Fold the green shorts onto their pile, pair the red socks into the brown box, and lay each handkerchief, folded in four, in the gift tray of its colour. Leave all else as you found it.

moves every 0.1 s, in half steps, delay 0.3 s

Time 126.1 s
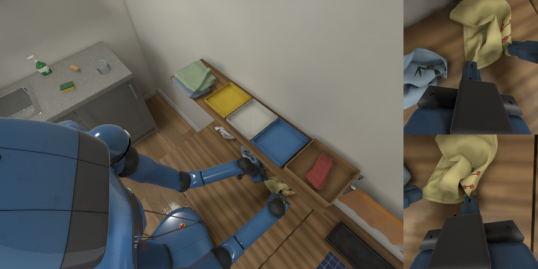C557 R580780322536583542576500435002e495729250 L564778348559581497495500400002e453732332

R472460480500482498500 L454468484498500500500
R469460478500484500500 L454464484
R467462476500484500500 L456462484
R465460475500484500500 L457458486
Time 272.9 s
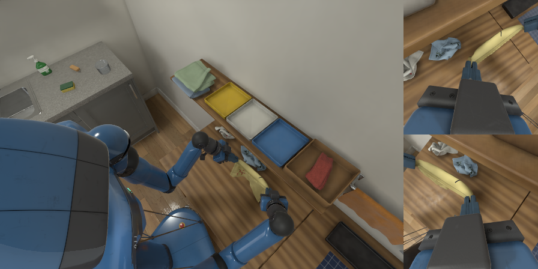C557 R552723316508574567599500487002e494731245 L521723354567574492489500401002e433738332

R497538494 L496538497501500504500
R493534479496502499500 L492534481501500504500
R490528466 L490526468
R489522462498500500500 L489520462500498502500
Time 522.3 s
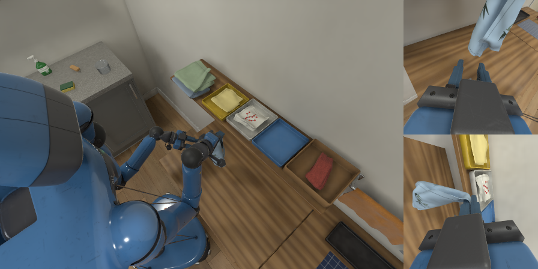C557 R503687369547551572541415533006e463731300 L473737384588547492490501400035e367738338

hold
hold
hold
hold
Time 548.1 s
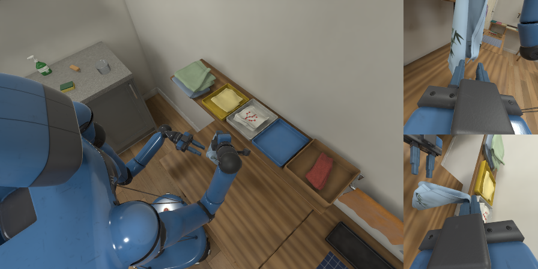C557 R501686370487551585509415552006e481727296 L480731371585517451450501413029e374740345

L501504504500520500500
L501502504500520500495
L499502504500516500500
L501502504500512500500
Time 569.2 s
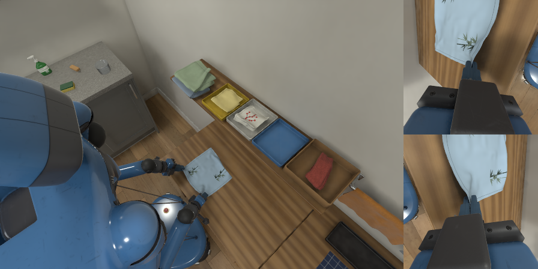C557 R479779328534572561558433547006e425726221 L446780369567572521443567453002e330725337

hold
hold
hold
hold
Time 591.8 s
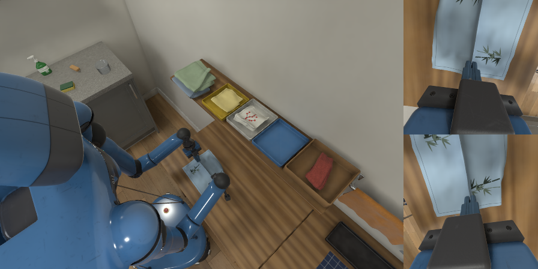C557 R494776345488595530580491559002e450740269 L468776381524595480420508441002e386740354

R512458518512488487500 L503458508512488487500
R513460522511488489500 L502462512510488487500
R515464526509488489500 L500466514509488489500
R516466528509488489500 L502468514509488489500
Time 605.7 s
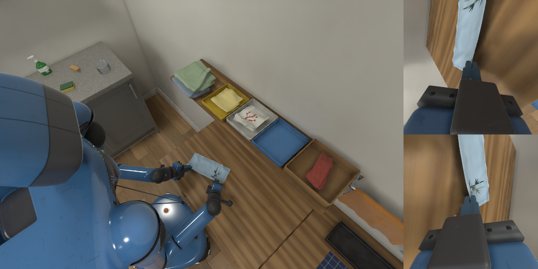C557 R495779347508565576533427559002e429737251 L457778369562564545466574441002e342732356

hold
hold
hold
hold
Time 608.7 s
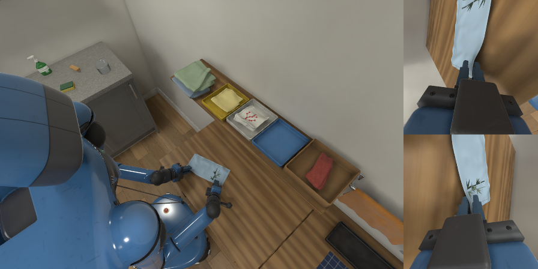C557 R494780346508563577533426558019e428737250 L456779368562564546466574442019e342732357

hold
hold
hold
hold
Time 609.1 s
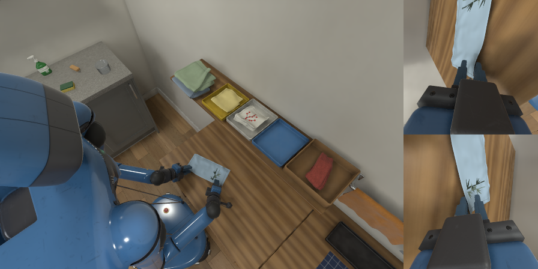C557 R494779346508563577533426558020e428737250 L456779368562564546466574442020e342732357

R498500498 L498500498
R495498491 L495500491
R490498483 L490498483
R483498474 L483496474
R483492474496502501505 L483492476496502501505
R489486478491506507500 L488488486489504507500
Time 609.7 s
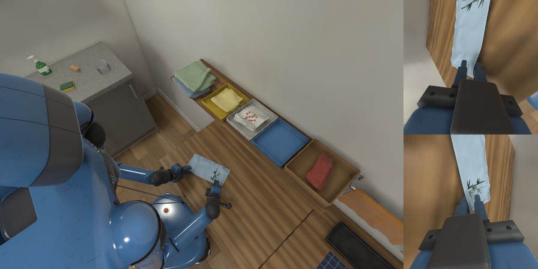C557 R494779344508563577533425558020e427737250 L455779367562564546466574442020e342732358

R494478485487508510512 L494480499484508512511
R500470488484508514500 L496472512480510514500
R501466492482510516514 L498468518478512513517
R501468494480512516500 L499470520478512515500
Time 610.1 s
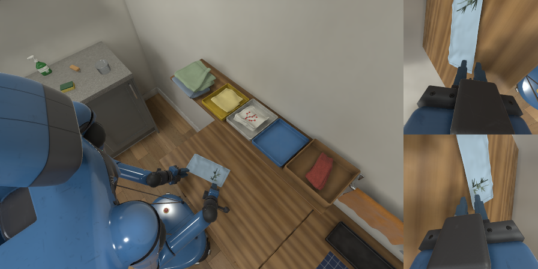C557 R491777339508567574538429560020e422735247 L452777363560568541462570439020e340731361

R499476496484514516504 L506474517480516516505
R500484498488518517500 L512484514484520514500
R498492500490520517504 L517492512488524515504
R497492504492524515500 L519494513492526515500
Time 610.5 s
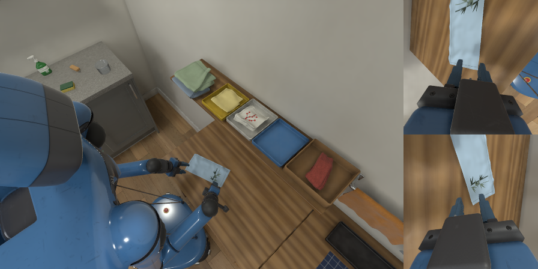C557 R490770337506577563550443565043e426736249 L452771367555580523450554433043e339731348

R495494505492526515504 L519494513492526515504
R493496507492524515500 L520496515492526515500
R492496511492524515505 L524498517492526515504
R490496515494526515500 L526498519492526515500
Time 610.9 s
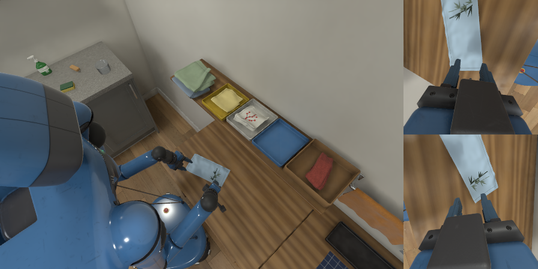C557 R490768337506582556567455559051e430737250 L455769369549587506433542439051e351735341

R490498515494526515500 L525498521492524515500
R490500513494522513500 L525498521494524515500
R490500513494518511504 L522498517494520511505
R493500509495514509500 L515498512497514508500
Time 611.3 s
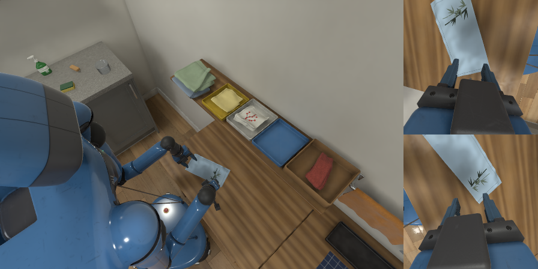C557 R488767340507586550582466546056e434738251 L461768373538592492418530452055e368739344

R495498505497508506500 L507498507497508504500
hold
hold
L500500500
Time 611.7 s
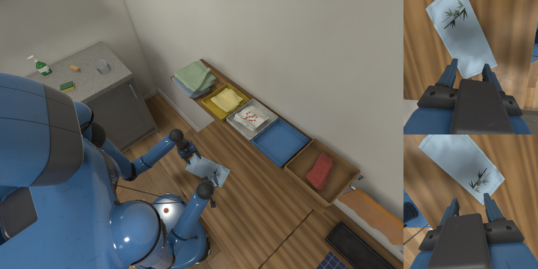C557 R486767342506589546590475536060e437739253 L465768377529594484410522463060e380740350

hold
R500500502500502500500 L504500503502502502500
R497500504500506502500 L511500506502506502500
R493500509501512504500 L521500507499512504500
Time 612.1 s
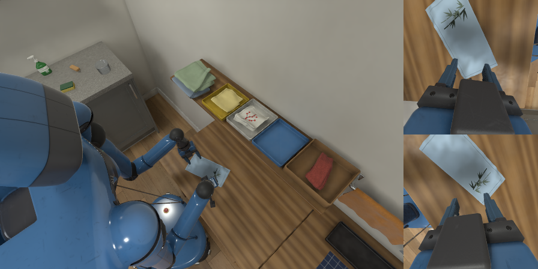C557 R486767343506589546590475536060e438739254 L465768377529594483410522463060e381740351

R488502515501518506500 L533502510499518506500
R487504519501524506505 L541504513501526506505
R487506523501530508500 L545506512501530506500
R485508522501532510500 L541508509501532508500
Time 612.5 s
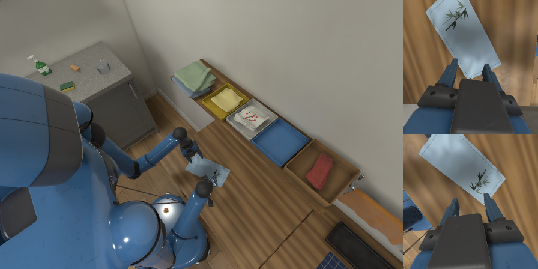C557 R485767344507588546593477529060e438739254 L468768378526595482407519469060e385740353

R485510522503532510500 L537508507503532508500
R487512523503532508507 L532510502503532506504
R487512523501530508500 L527512497501532506500
R489514523501530510500 L523514495501532508500
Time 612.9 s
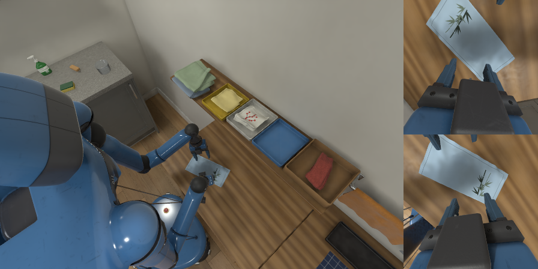C557 R482769349512589544598483507065e440739254 L478770381515596478401514492065e398737359

R489516523503532510500 L521516493503532508500
R491518521503532508504 L518518488503532508503
R491520521501532508500 L512520485503532506500
R493524521503530508500 L506522483503530506500
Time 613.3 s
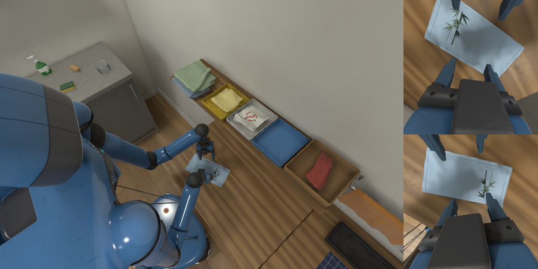C557 R480772354516589542598490483068e443739256 L483773380504597477402508517069e408734363

R497528524503528508500 L501528480503528506500
R499526520503524506500 L499526480501522504500
R498518514501516504500 L498518484501516504500
R499510508502510502500 L497510492502510502500
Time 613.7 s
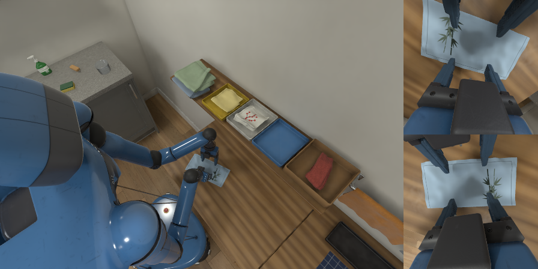C557 R478777359520590539592497460072e444740260 L486778377493598479408502540072e415732363

L499504496
hold
hold
hold
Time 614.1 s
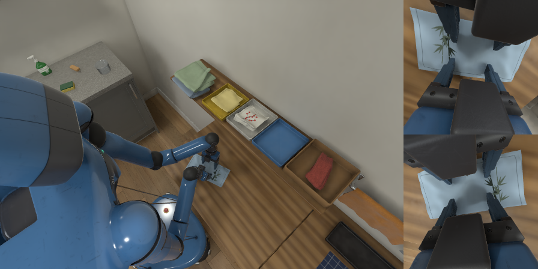C557 R478781362522590538586500450072e445740263 L485782374488598481413499550072e416731361

R500504500 L500502500
R500510500 L500510500
R500514500 L500514500
R500512500 L500510500
R500512498 L500510500
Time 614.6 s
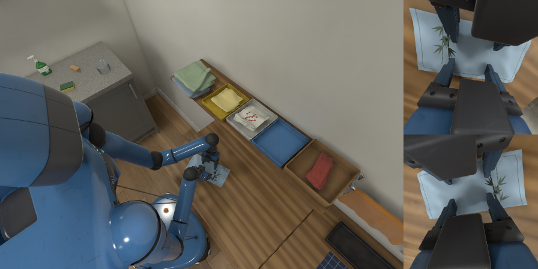C557 R478782362522590538587500450072e445740262 L485782374488598481413499550072e416731361

hold
hold
R500510500
hold
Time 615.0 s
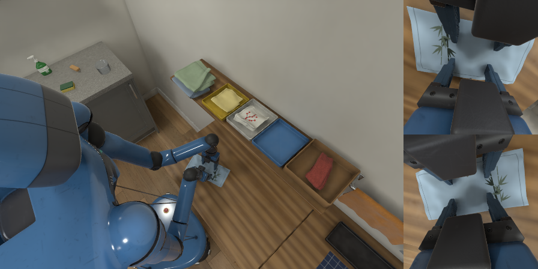C557 R478782362523589539587500450072e445740262 L485783374489598482413500550072e416731361

hold
R500510500498500502494 L500510500500500502494
hold
hold
R502510498498500500497 L500508500
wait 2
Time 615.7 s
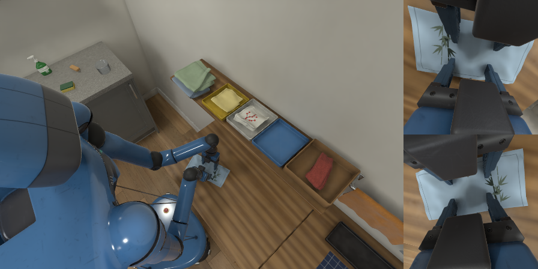C557 R478782362522590538587500450067e445740262 L485783374489598482413499550072e416731361

R500510498498500502496 L498510502500500502494
hold
R502510498498500500497
hold
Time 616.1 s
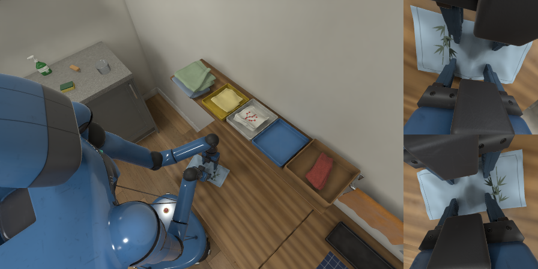C557 R478782362522590538587500450064e445740262 L486783374489598482413499550066e416731361

R500510500498500502496 L498510500500500502493
hold
R502512498498500500497
hold
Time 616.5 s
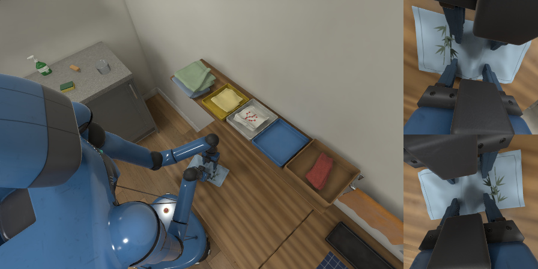C557 R478782362523590538587500450058e445740262 L486783374489598481413499550061e416731361

R500510498498500500496 L498510500500500502494
hold
R502510500498500502497
hold
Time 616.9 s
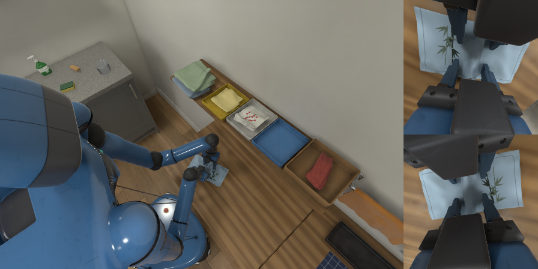C557 R478782362523590538587500450052e445740262 L486783374489598482413499550054e416731361

R502510498498500500496 L498510502498500502493
hold
R500510498500500500497
hold
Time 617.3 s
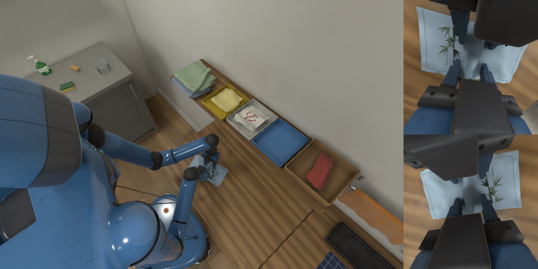C557 R478782362522590538587500450046e445740263 L486783374489598482413499550049e416731361

R500512500498500502496 L498510500500500500494
hold
R500510498498500500497
L498510500500500502500
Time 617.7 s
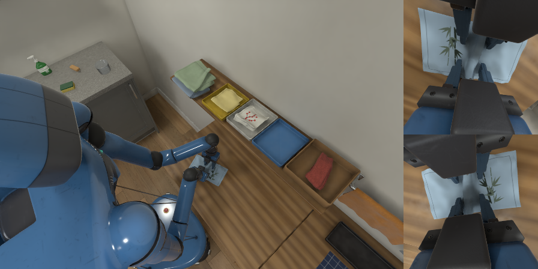C557 R478782362523589539586500450040e445740262 L486783374488597481413500550042e416731361

R502510500498500502495 L498510500500500502494
hold
L498510500500500502497
hold
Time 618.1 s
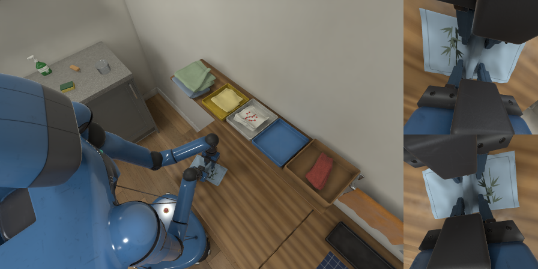C557 R478782362523589539586500450035e445740262 L486783374489598481413500550036e416731361

R500510498498500500494 L498510500498500502495
hold
hold
R500512498
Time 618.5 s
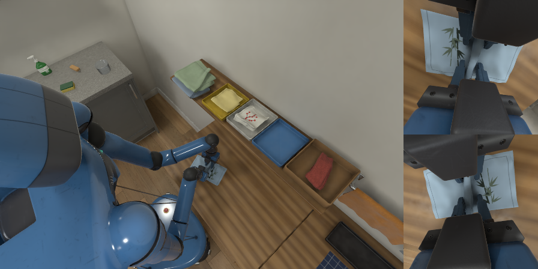C557 R478782362522590538586500450030e445740263 L485783374489598482414499550028e416731361

R500512498498500502493 L498510500500498500494
hold
R502510498 L500510500500500502500
hold
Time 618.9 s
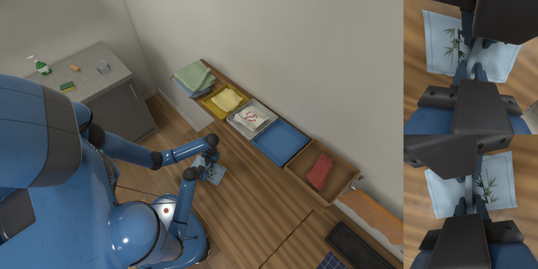C557 R478782362523590538586500450020e445740262 L485783374489598481414500550019e416731361

R500510500500500500494 L498510500500500502493
hold
R502512498
hold
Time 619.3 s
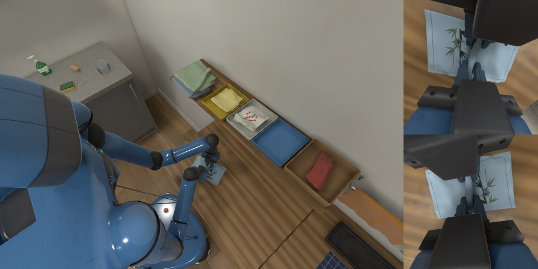C557 R478782362522590538586500450015e445740263 L485783374489598482413499550014e416731361

R500510498498500502494 L498510500498500500495
hold
L500510500
L500510500500500502500
R502512498498500500494 L500510500500500502495
